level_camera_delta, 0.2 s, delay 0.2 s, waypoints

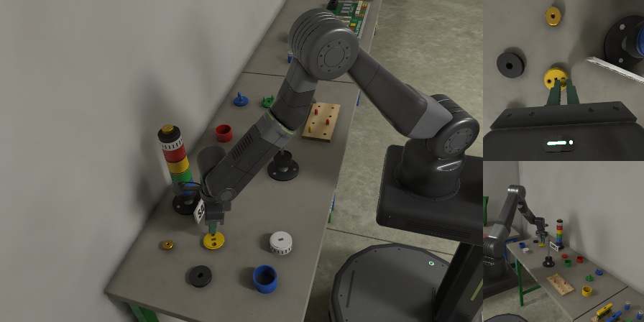R -166 862 664, -17 98 -2, -12 0 99, 11. Base. Camera 911, -7 69 72, 99 10 0

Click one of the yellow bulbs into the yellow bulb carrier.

R500500500500501500489 B500500500
